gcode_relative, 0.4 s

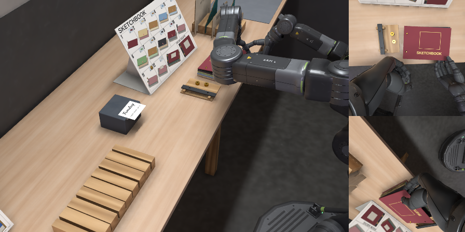R 625 -140 60, 77 55 -32, -24 -22 -95, 15, tips 15 32 124, 21 62 126, 4 63 124, -12 61 122, -27 63 109. L 517 6 153, -30 -73 -62, -39 -50 77, 24, tips 15 -27 124, 21 -66 126, 4 -66 125, -12 -67 122, -27 -69 109. Base. Camera -339 1087 1016, 58 -48 -66, -64 -77 0

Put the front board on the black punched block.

T1 G91 G1 X-23.8 Y-10.0 Z15.6 A-0.4 B3.0 C0.6 S19.7
T1 M100 (thumb) 0.0 -2.7 0.0
T1 M100 (index) 0.5 2.0 0.0
T1 M100 (middle) 0.0 -1.6 0.4
T1 M100 (ring) 0.0 3.1 0.4
T1 M100 (little) -0.1 4.4 0.0
T2 G91 G1 X0.1 Y0.0 Z-0.3 A0.0 B0.0 C0.0 S23.4
